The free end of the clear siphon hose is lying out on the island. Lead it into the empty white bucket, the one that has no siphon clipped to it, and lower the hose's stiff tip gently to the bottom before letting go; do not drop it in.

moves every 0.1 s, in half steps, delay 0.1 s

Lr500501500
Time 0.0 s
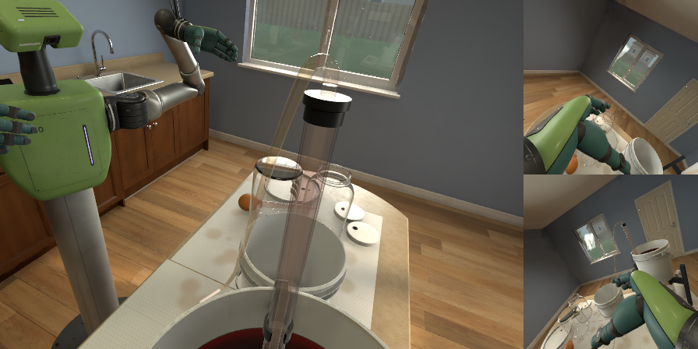C531 R410546357560541568579481442096t515488623i521606624m504606625r487607622l472604602e324608328 L467536488541535416409504458096t515512623i521394624m504394625r487393622l472396602e435586571

L503504490t500494501i500506501m500506500r500506500l500504502
L507510475503502500500t500489501i500511501m500512500r500512500l500509504
L512518455505504504500t500489501i500512501m500512500r500512500
L516522437505504504500t500488500i500512500m500512500r500512500
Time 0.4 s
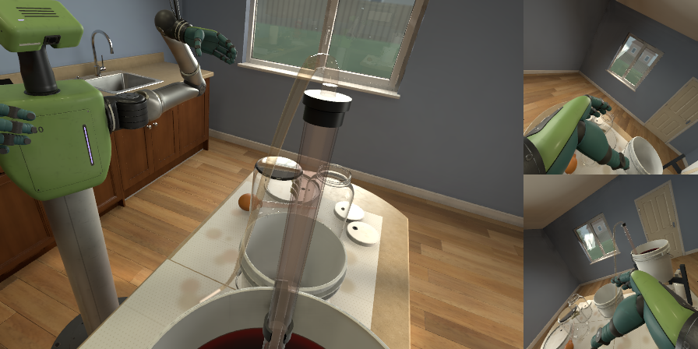C531 R410546357560541568579481442096t515488623i521606624m504606625r487607622l472604602e324608328 L468538483539537416409504459083t515502624i521405626m504404625r487404622l472403606e437584569

L520528424507506503500t500488500i500511500m500512500r500512500l501505503
L524530416508508504500t500488500i500511500m500512500r500512500l501509503e537460473
L524532414508506504500t500497500i500501500m500503500r500506500l501510503e501436487
L523532412510506503500t500489500i500505500m500502500r500505500l500510501e472412495
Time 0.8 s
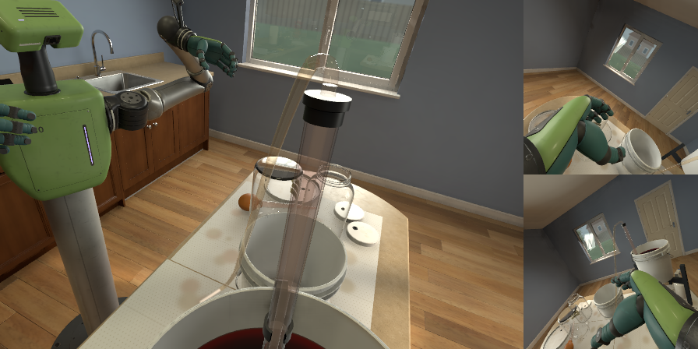C531 R410546357560541568579481442096t515488623i521606624m504606625r487607622l472604602e324608328 L472543468535543416407503463059t515490624i521417626m504417625r488417622l473410609e444579565

L522532408510508503500t500498500m500503500l500504500e476402483
L526534405508508504500t500496500m500505500r500503500l500504500e494402465
L529536403508508504500t500501500i500501500m500501500r500502500e503400449
L528536401508508504500t500488498i500506499m500502499
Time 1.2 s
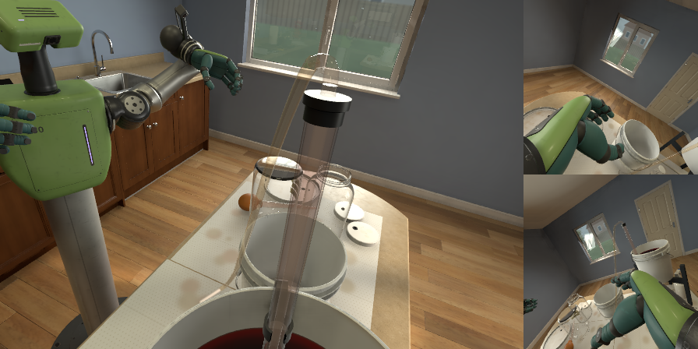C531 R410546357560541568579481442096t515488623i521606624m504606625r487607622l472604602e324608328 L478551447529550418405503468051t515486624i521420626m504420625r488420622l473418609e440558561

L526534403510508503500t500499500i500502500m500502500
L528534401511508505500t500493499i500505499m500504499
L529536400509508506500t500505500i500498500m500501500
L528536399508508504500t500504500
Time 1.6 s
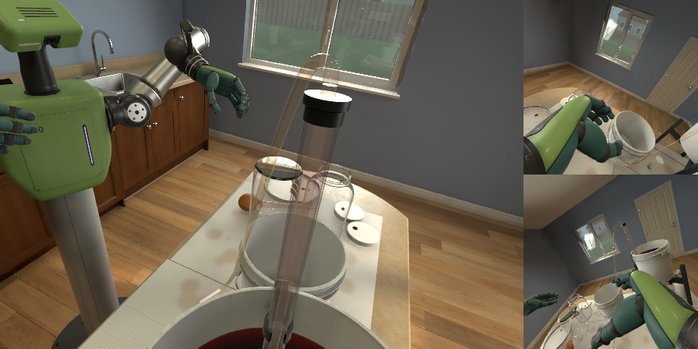C531 R410546357560541568579481442096t515488623i521606624m504606625r487607622l472604602e324608328 L483560426522557421403502474042t515480624i521424625m504422625r488421622l473419609e442538545

L527534400510508503500e550470398
L528532401510506503500e569502401
L530536402508506504500e574518400
L528536401508508504500e566526403
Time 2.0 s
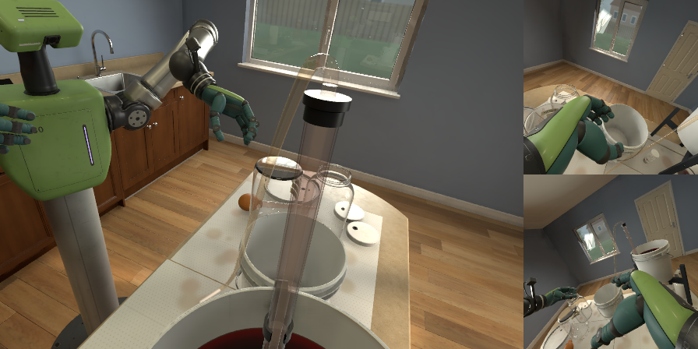C531 R410546357560541568579481442096t515488623i521606624m504606625r487607622l472604602e324608328 L489568404516563424402500479048t515485624i521422625m504422625r488421622l473419609e453530523

L528538401510508503500e562534401
L527540404510506503500e554540404
L522544408507506503500e544540407
L518548416504504502500e534540414
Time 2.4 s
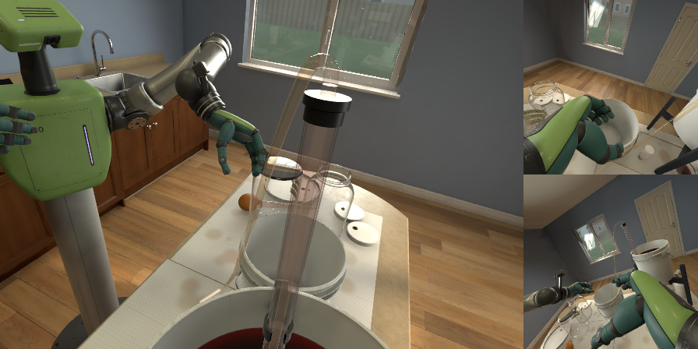C531 R410546356560541568579481442096t515488623i521606624m504606625r487607622l472604602e324608328 L495578381509570429401498485048t515485624i521422625m504422625r488421622l473419609e468539497

L516552422503502500500e522532420
L511550433503502500500
L508544445
L504532465e508520463
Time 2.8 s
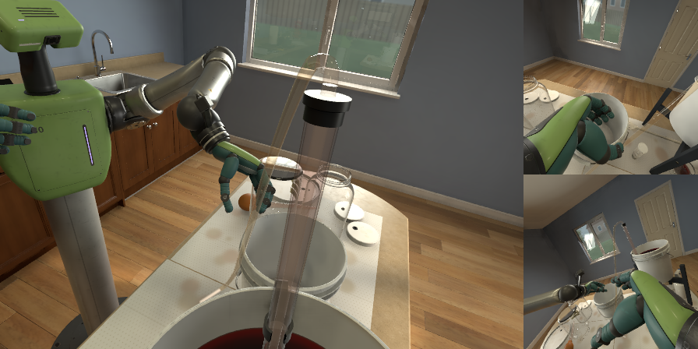C531 R410546356560541568579481442096t515488623i521606624m504606625r487607622l472604602e324608328 L497588366507571430401497487048t515485624i521422625m504422625r488421622l473419609e471545481

L502522479e510524480
L501510492
L500502497
hold
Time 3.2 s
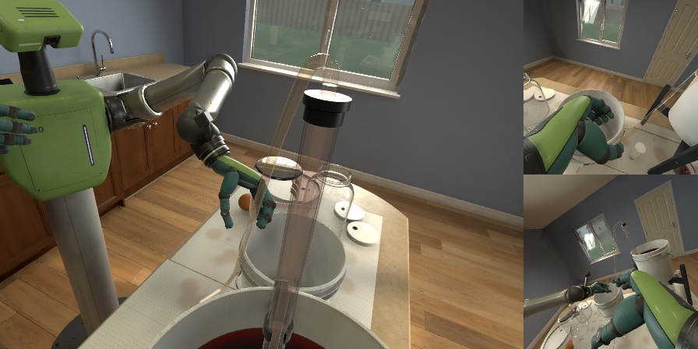C531 R410546357560541568579481442096t515488623i521606624m504606625r487607622l472604602e324608328 L498591363507571430401497487048t515485624i521422625m504422625r488421622l473419609e473548478

hold
L500506493498504501500t500496500i500504500m500503500r500504500l500503500
L500514483497508502500t500490500i500509500m500509500r500510500l500509500
L500522473495510503500t500497500i500501500m500500501r500505500l500505500e512524489
L498526467494512505500t501487498i500505499m500502499r500504500l500505500e515532487
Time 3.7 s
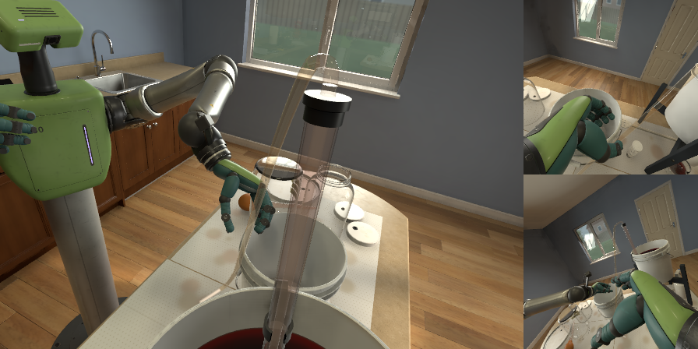C531 R410546357560541568579481442096t515488623i521606624m504606625r487607622l472604602e324608328 L497594359503569428400495491036t515479624i521428625m504427625r488428622l473426609e474550477

L498526467495514506500t500499500i500503500m500503500r500503500e513534488
L498524470495514506500t500498500m500505500r500504500l500504500e513532488
L500520476495510503500t499500501i500502501e510528490
L500514483497506502500t500501500i500499500m500499500e508520494
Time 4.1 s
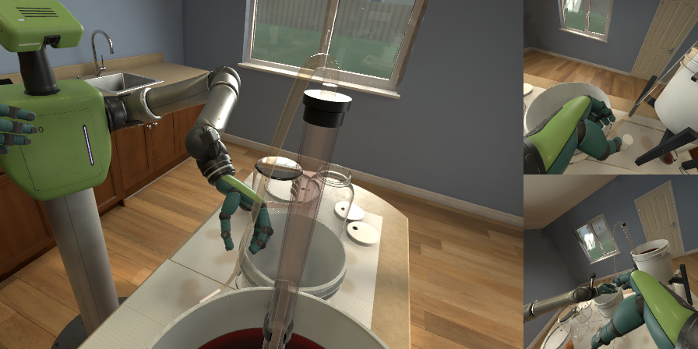C531 R410546357560541568579481442096t515488623i521606624m504606625r487607622l472604602e324608328 L497599353493567426400491501031t515476624i521430625m504430625r488431622l473429609e477557474

Lt501488498i500506499m500503499r500501500l500501500
Lt500499500i500502500m500502500
Lt500496500i500502500m500501500
Lt500490498i500506499m500504500r500504500l500505500
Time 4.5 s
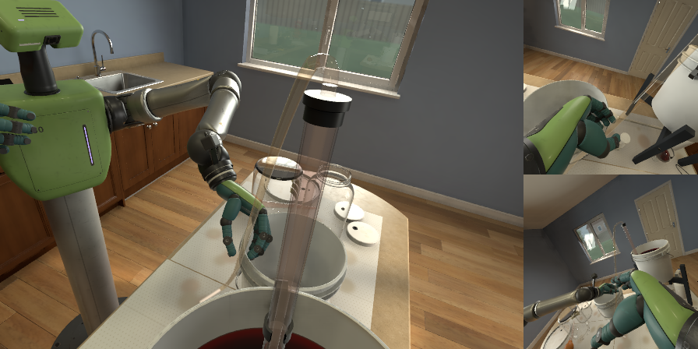C531 R410546357560541568579481442096t515488623i521606624m504606625r487607622l472604602e324608328 L497599352492566425400491502023t516470623i521433625m504431625r488432622l473430609e477558474

Lt500499501i500504500m500504500r500505500
Lt500499501r500505500l500505500
Lt499502502i500502501m500504501r500505500l500506500
Lt500498501i500503501m500504501r500505500l500506500
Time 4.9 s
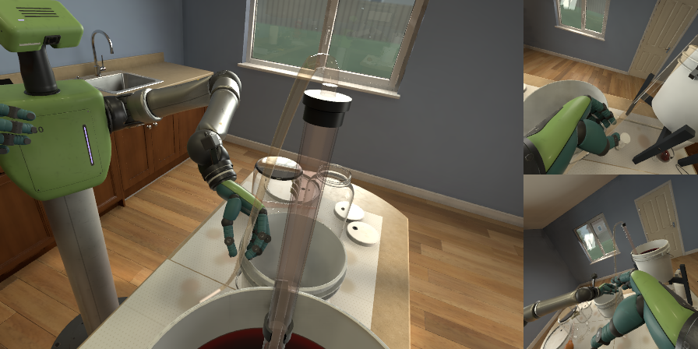C531 R410546357560541568579481442096t515488623i521606624m504606625r487607622l472604602e324608328 L497599352492566425400491502017t515468624i521437625m504435625r488438622l472436609e477558474

Lt500496500i500504500m500505500r500505500l500506500
Lt500495500i500506500m500506500r500505500l500506500
Lt500495500i500506500m500506500r500505500l500506500
Lt500495500i500505500m500505500r500506500l500506500
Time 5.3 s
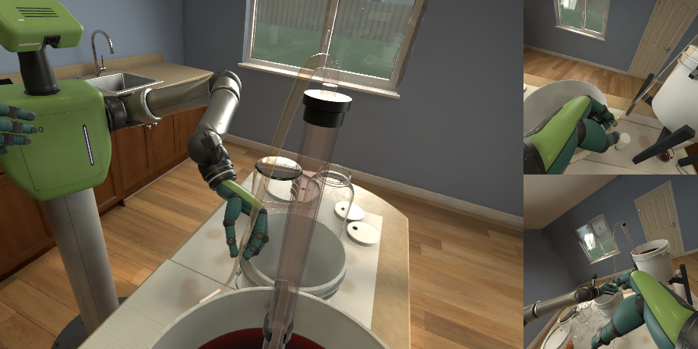C531 R410546357560541568579481442096t515488623i521606624m504606625r487607622l472604602e324608328 L497599352492566425400491502008t515464625i521442626m504441626r487443622l472443610e477558474

Lt500494500i500506500m500506500r500506499l500506500
Lt500497499i500507499m500507499r500507499l500506500
Li500509498m500508499r500508499
Li500504498m500509498
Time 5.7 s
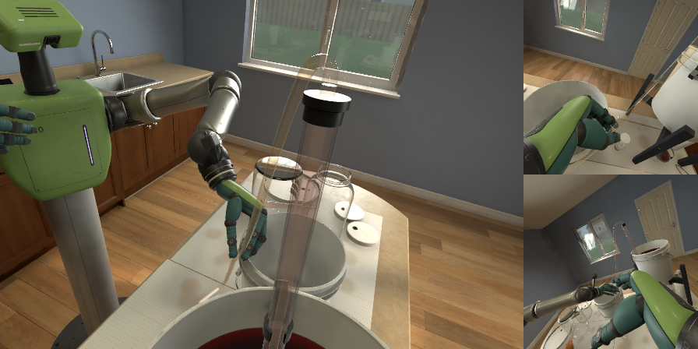C531 R410546357560541568579481442096t515488623i521606624m504606625r487607622l472604602e324608328 L497599352492566425400491502007t515467626i522445627m504445627r487447623l472450610e477558474

L500502500t500484496i499508497m500505497
Lt502471490i498513494m501506495
Lt504461483i498519492m501509494
Lt504460482i498521491m501511494r502506497
